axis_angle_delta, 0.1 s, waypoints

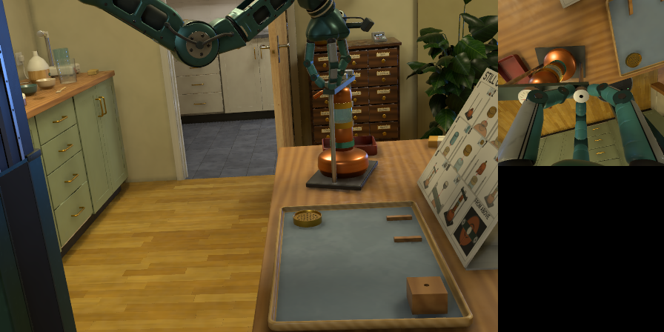R 578 287 260, 1 0 -100, -73 -69 0, 23, tips 0 -20 153, 18 10 154, -16 9 153. Base. Camera 625 -1021 484, -18 94 -30, 98 16 -9

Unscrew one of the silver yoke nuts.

position: 0.0 0.0 0.0; rotation: -0.04 0.06 1.00 7.5; gripper: 0.6; thumb: 0.0 1.2 -0.5; index: -1.4 -0.8 -0.7; middle: 1.1 -0.6 -0.6
